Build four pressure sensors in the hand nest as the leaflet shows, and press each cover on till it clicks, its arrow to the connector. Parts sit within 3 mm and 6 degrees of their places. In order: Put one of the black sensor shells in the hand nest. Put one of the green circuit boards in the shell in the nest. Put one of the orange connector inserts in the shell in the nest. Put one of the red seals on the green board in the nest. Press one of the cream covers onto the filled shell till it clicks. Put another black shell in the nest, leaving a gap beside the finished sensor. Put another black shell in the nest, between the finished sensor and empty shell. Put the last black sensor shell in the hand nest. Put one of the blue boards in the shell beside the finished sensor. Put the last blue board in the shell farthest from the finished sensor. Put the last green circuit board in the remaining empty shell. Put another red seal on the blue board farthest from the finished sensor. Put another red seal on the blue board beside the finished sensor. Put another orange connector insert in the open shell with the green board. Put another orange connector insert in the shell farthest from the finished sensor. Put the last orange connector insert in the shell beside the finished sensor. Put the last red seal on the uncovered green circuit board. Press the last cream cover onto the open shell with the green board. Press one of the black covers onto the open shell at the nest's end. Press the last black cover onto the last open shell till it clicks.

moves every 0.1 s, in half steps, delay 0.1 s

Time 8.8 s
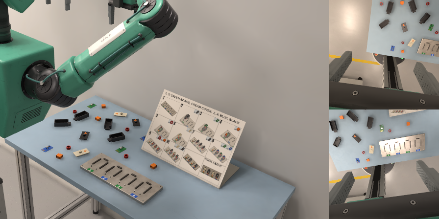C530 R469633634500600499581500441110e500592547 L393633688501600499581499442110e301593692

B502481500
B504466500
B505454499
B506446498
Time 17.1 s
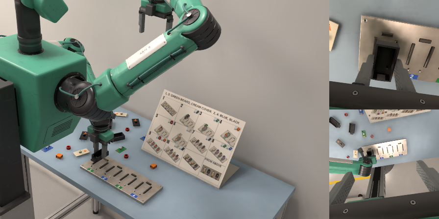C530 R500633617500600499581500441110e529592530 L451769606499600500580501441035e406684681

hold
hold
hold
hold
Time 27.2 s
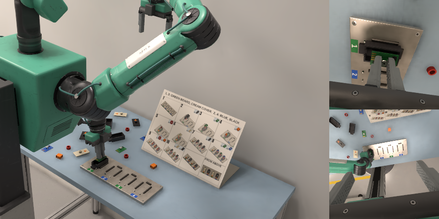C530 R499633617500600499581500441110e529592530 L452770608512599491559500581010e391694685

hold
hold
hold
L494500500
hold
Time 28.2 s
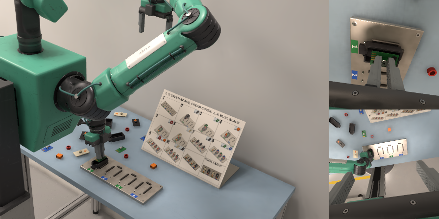C530 R499633617500600499581500441110e529592530 L451771608512599491558500581010e391695685

L494508503
L497506503501500501500
L499506501504500504500
L500508500508500512500
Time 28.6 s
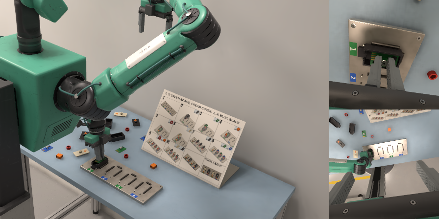C530 R499633617500600499581500441110e529592530 L451773609511599492558500582010e390696685

L499508499514500517500
L499510499512500516500
L499512499
hold
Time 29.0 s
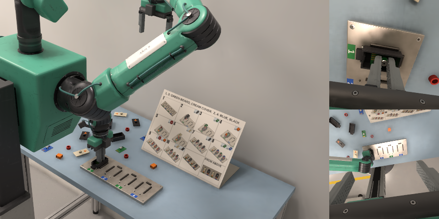C530 R500633617500600499581500441110e529592530 L451775608501600499558500582010e397696681

L496502498500500500500
hold
L497502500
L497502500500500500510
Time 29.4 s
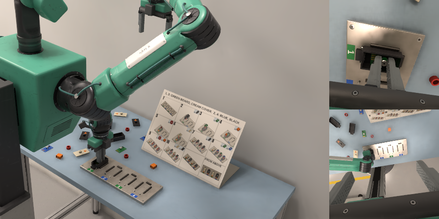C530 R499633617500600499581500441110e529592530 L451775608501600499558500582010e398696681

L497502500500500500509
hold
hold
L496498498
L496474504
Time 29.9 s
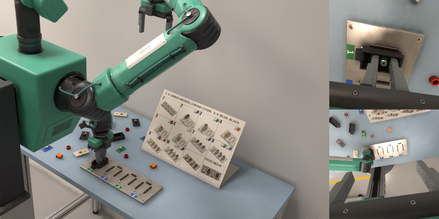C530 R499633617500600499581500441110e529592530 L452775608501600499558500582020e398696681

L495448515500498500500
L492444555499488499500
L486460596496480496525
L483478624497476494500e400460557
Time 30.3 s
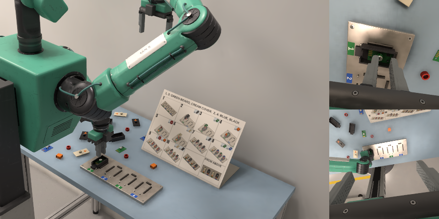C530 R500633617500600499581500441110e529592530 L451767613501600499555500584019e394691685

L482490635497476494500e398462547
L484498637497474494500
L485500635499474493500
L484500634499474493500
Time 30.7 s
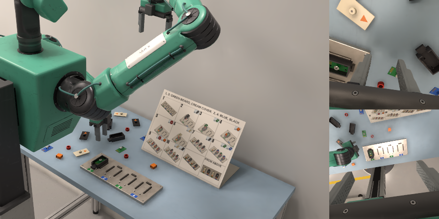C530 R499633617500600499581500441110e529592530 L448765641506600497539501592044e373683695

L484498634499474493500
L484498637499472493500
L484498637499474493500e442482506
L484500637500474494500
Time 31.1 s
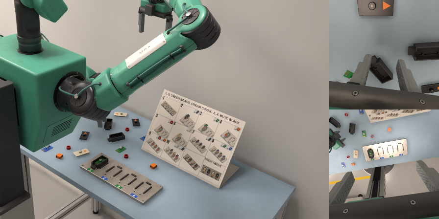C530 R499633617500600499581500441110e529592530 L445765670511599497520500598044e354680698

L485498635502474493500
L487498634502474493500
L485498635502474493500
L485498633502474493500
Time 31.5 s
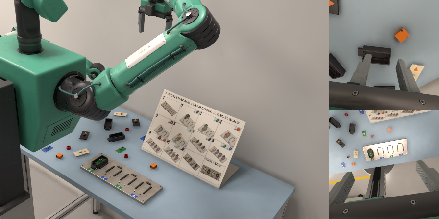C530 R499633617500600499581500441110e529592530 L442765704517599500499500600044e344678698

L485500630502474493500
L487504617502478493500
L489514596502482496500
L493524562503488497500
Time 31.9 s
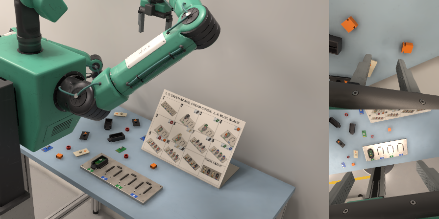C530 R499633617500600499581500441110e529592530 L439765727521598503483501599044e344679698

L498530530501494499500
L500520508
hold
hold
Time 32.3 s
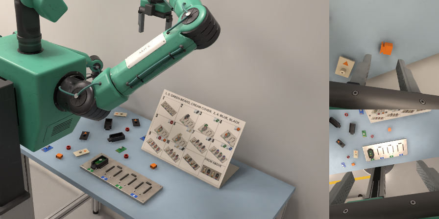C530 R499633617500600499581500441110e529592530 L438771737522597504477501597044e347683698

hold
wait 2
L500498497
L502498496
hold
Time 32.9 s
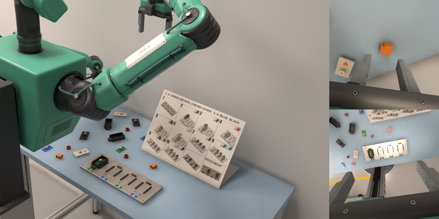C530 R499633617500600499581500441110e529592530 L438771737522597505477501597044e347682698

hold
hold
L496514501e510504499
L493532501
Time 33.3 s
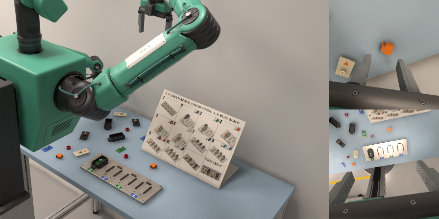C530 R499633617500600499581500441110e529592530 L438771737522597505477501597044e347683698

L494536500
L499532499
L500522497
L497514497501498499460
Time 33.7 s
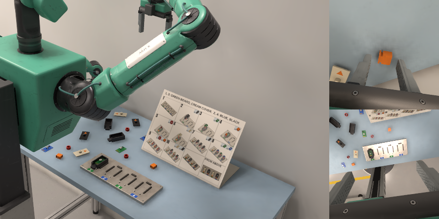C530 R499633617500600499581500441110e529592530 L438779737522597504477501597044e349686697

L499504499501498499460
L499500499500500500468
L499498499
L500494497
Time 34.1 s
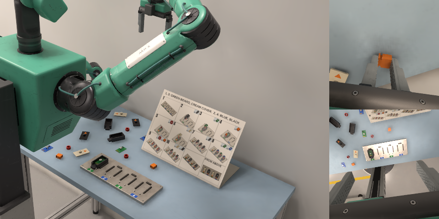C530 R499633617500600499581500441110e529592530 L437780737522597505477500597021e349687697

L499470496
L500442492500506500500
L501420472500522500500
R497502497500502500460 L501416443500542500500
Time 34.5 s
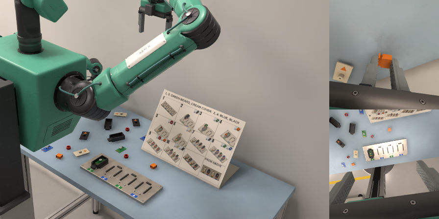C530 R499633617500600499581500441110e529592530 L438772736522597504480500598021e347684697

R493522513500512500460 L504442417500564500500
R486546532500522500460 L507474397500580500500
R480572552500534500460e493498554 L508496390499586501500e504498502
R477590563500542500476e488496566 L506502390499588501500e513498502
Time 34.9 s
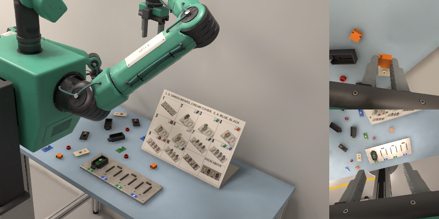C530 R497640622500600499573499432056e529592533 L439762718522597494528499596021e341678698

R474600569500546500500e487500576 L504500388499590501500
R471602569503548500500e484504584 L504498388499588501500
R471604569503550500500e479508589 L504498388499588501500
R470606570503550500500e475514596 L503498387500588500500
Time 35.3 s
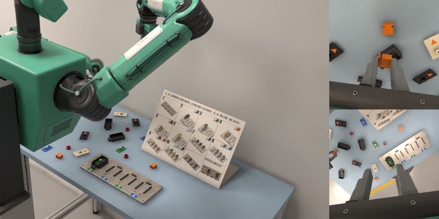C530 R491665639500600499542499409042e525592553 L440763692512598481586500552021e346678699

R471604571501550501500e473520597 L503498393500586500500
R471602571501550501500e471526600 L501500394499588501500
R471604571501550499500e466532601 L503500393499588501500
R474606571501550499500e462540602 L503498393499588501500
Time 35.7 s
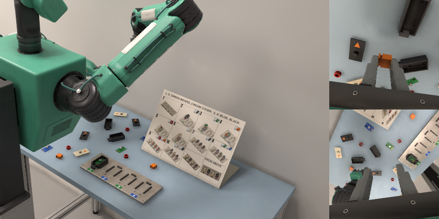C530 R486684652499600499511499401042e520595568 L440763672500598478600500498021e352678699

R474604571503548500500e468556600 L503498395500588500500
R473604570503548500500e478576593 L504498397500586500500
R473606570503550500500e474582591 L506498395500586500500
R476606567503548500500e478594584 L505496398501586501500
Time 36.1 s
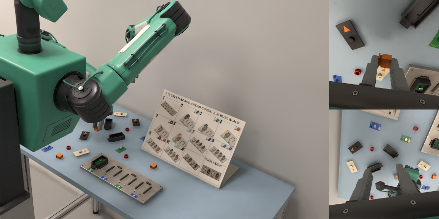C530 R480707668500600499476499403042e513606589 L441763650487598483579500438021e367679697

R476612559501542499500e480600574 L506496395500588500500
R480620549501534499500e488616563 L505498395500588500500
R488622536503526500500e490612551 L507498400500586500500
R491626525503520500500e496618537 L507500397500586500500
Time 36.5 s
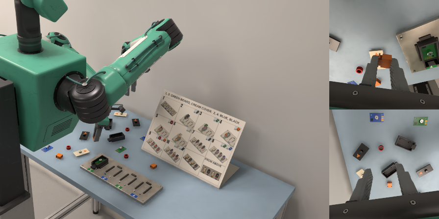C530 R476732680500600499449499414042e509626604 L442763629479598494525500403021e387679692

R494624517503514500500e491612531 L508498398501586501500
R497622511500510500500e489616524 L507500400501584501500
R498608507e494608514 L508508410500578500500
R499592501501502499500 L506520425499564501500
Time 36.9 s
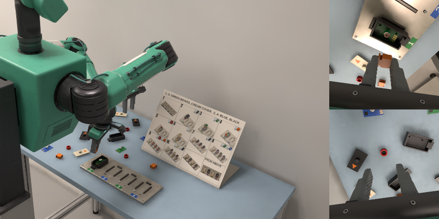C530 R474760683500600499441499419042e507655612 L444764605480598510457500410021e413680677

R499570501 L505530453500540500500
R500548500 L501534480499516499500
R499524499 L497524497
R499508499
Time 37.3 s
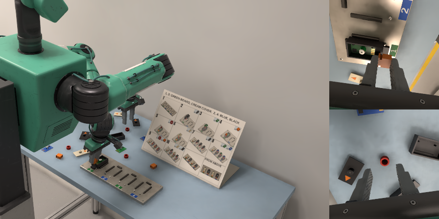C530 R474772684500600500441500419042e505664613 L445770599482598513441500419021e419683671

hold
hold
hold
hold
